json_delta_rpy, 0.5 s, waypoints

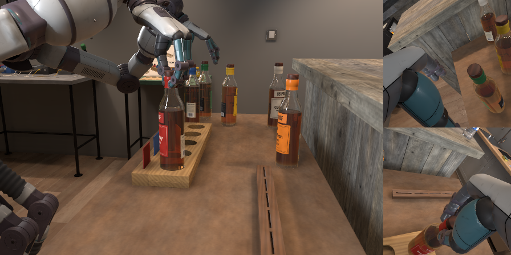R 712 -441 242, 0 -1 -100, 69 -72 0, 16, tips 22 39 153, 31 75 154, 6 77 155. L 781 287 237, 0 0 -100, -100 0 0, 119, tips 21 14 152, 30 -130 154, 6 -130 154. Camera 765 -1247 335, -1 97 -25, 100 1 0

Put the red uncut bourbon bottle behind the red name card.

{"right": {"position": {"x": -0.8, "y": -0.1, "z": -6.7}, "grip": 0.01, "thumb": {"thumb_x": 2.4, "thumb_y": 30.6, "thumb_z": -12.2}, "index": {"index_x": -1.3, "index_y": -20.1, "index_z": -8.3}, "middle": {"middle_x": 0.9, "middle_y": -13.2, "middle_z": -6.0}}, "left": {"position": {"x": -0.5, "y": 0.4, "z": 0.3}}}
